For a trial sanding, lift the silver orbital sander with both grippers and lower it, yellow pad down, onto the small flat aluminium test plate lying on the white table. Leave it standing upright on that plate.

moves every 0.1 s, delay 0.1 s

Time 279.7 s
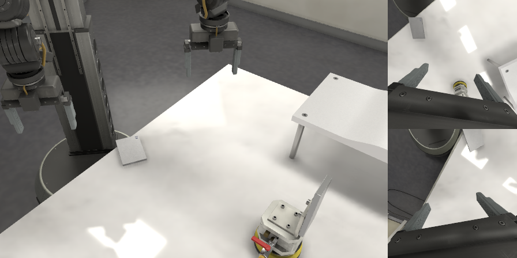C543 R416636394500600500599500511110e369529417 L513624435500600500599500511110e531511476

hold
R501500500500501499500 L502500501498501500500
R502500501501502498496 L504502502495503500500
R504500502503505496500 L509504504491505499500
R508500503504508494493 L514506506486508498500
R510501503505511493500 L518507506483510496500
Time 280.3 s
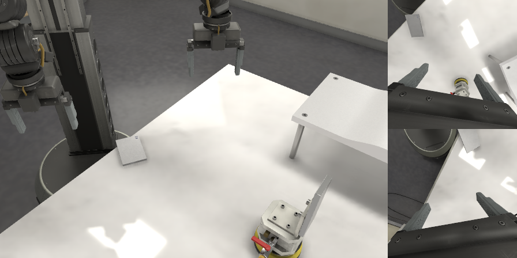C543 R418636395505600503600495505110e366530416 L517626436501599488600500504110e536516487

R511501503506511492500 L518507506482510493500
R512501503506512491491 L518507505483510491500e514538557
R513501502507514490500 L516509502484511488500e507527543
R514501503508516489496 L516510499485511485500e502509526
R516501503509517487500 L519511498486512481500e501506516
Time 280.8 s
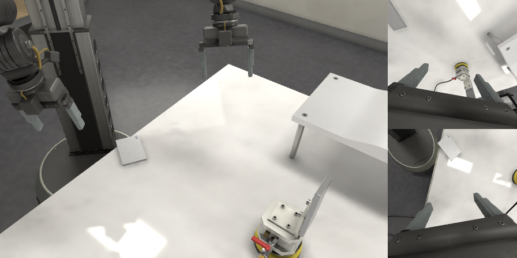C543 R424637397523597511596480480094e358536411 L526630438512590459597481487110e542530511

R516500502509517487495 L521511497488513476500e501509509
R517501502509518487500 L522514495491513473500e502526509
R517501503509518487496 L521515493495512472500
R518500502509518486500 L519514489499511472500
R517501503509518487496 L515516488503510472500
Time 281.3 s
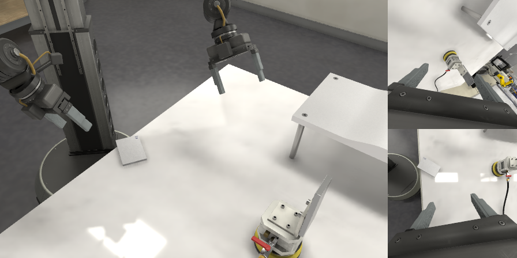C543 R433637398548586515578465447085e346547406 L536637435537573443574440472110e542544517

R516500501509518487500 L512515485506510473500
R516500501509518487495 L510514484509510474500
R516500501509518486500 L509514482510510475500
R517499501509518486496 L507514480511510476500
R516499501509518487500 L506514479512510477500
